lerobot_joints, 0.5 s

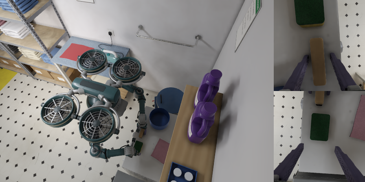R joints 84 60 -79 87 -83 90 -63, 371 -271 102, 0 21 -98, 100 -1 0, 80. L joints 77 -2 -88 66 -98 75 -22, 357 -79 23, 0 -21 -98, -100 -1 0, 54. Torso joints 547. Camera 597 -506 1449, -26 48 -84, 93 36 -8
{"right_j1.pos": 83.6, "right_j2.pos": 59.9, "right_j3.pos": -78.9, "right_j4.pos": 86.9, "right_j5.pos": -82.9, "right_j6.pos": 89.8, "right_j7.pos": -62.6, "right_grip.pos": 100, "left_j1.pos": 77.0, "left_j2.pos": -2.0, "left_j3.pos": -88.2, "left_j4.pos": 66.3, "left_j5.pos": -98.2, "left_j6.pos": 75.4, "left_j7.pos": -21.7, "left_grip.pos": 67, "t1.pos": 546.8}

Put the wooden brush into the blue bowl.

{"right_j1.pos": 83.6, "right_j2.pos": 59.9, "right_j3.pos": -78.9, "right_j4.pos": 86.9, "right_j5.pos": -82.9, "right_j6.pos": 89.8, "right_j7.pos": -62.6, "right_grip.pos": 100, "left_j1.pos": 77.1, "left_j2.pos": -2.0, "left_j3.pos": -88.1, "left_j4.pos": 66.4, "left_j5.pos": -98.1, "left_j6.pos": 75.5, "left_j7.pos": -21.6, "left_grip.pos": 58, "t1.pos": 546.9}
